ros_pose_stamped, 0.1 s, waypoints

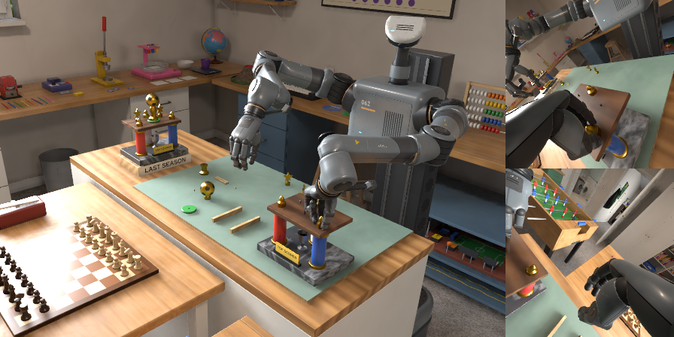R 655 -109 252, 0 0 -100, 97 25 0, 30, tips 17 24 124, 26 70 124, 6 70 124, -13 40 67. L 647 175 175, -1 -3 -100, 49 87 -3, 16, tips 19 -28 123, 25 -62 125, 6 -59 124, -14 -43 56. Base. Camera 1520 833 799, -63 -67 -40, -73 68 2
right_pose: {position: {x: 0.6549, y: -0.1090, z: 0.2517}, orientation: {x: -0.611, y: -0.792, z: 0.000, w: 0.000}}
right_gripper: {position: 0.0296}
right_thumb: {thumb_x: 0.0170, thumb_y: 0.0241, thumb_z: 0.1235}
right_index: {index_x: 0.0257, index_y: 0.0703, index_z: 0.1242}
right_middle: {middle_x: 0.0056, middle_y: 0.0700, middle_z: 0.1241}
right_ring: {ring_x: -0.0131, ring_y: 0.0400, ring_z: 0.0665}
left_pose: {position: {x: 0.6475, y: 0.1747, z: 0.1746}, orientation: {x: -0.254, y: -0.967, z: 0.015, w: 0.001}}
left_gripper: {position: 0.0158}
left_thumb: {thumb_x: 0.0190, thumb_y: -0.0281, thumb_z: 0.1230}
left_index: {index_x: 0.0249, index_y: -0.0621, index_z: 0.1251}
left_middle: {middle_x: 0.0056, middle_y: -0.0588, middle_z: 0.1240}
left_ring: {ring_x: -0.0136, ring_y: -0.0431, ring_z: 0.0565}
base: {forward: 0.0000, left: 0.0000, turn_left: 0.000}

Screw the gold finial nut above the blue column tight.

right_pose: {position: {x: 0.6548, y: -0.1090, z: 0.2515}, orientation: {x: -0.612, y: -0.791, z: 0.001, w: 0.001}}
right_gripper: {position: 0.0288}
right_thumb: {thumb_x: 0.0171, thumb_y: 0.0245, thumb_z: 0.1235}
right_index: {index_x: 0.0256, index_y: 0.0703, index_z: 0.1242}
right_middle: {middle_x: 0.0056, middle_y: 0.0700, middle_z: 0.1240}
right_ring: {ring_x: -0.0133, ring_y: 0.0407, ring_z: 0.0657}
left_pose: {position: {x: 0.6482, y: 0.1754, z: 0.1741}, orientation: {x: -0.282, y: -0.959, z: 0.015, w: 0.000}}
left_gripper: {position: 0.0018}
left_thumb: {thumb_x: 0.0194, thumb_y: -0.0629, thumb_z: 0.1081}
left_index: {index_x: 0.0228, index_y: -0.0400, index_z: 0.1156}
left_middle: {middle_x: 0.0056, middle_y: -0.0437, middle_z: 0.1157}
left_ring: {ring_x: -0.0134, ring_y: -0.0422, ring_z: 0.0564}
base: {forward: 0.0000, left: 0.0000, turn_left: 0.001}
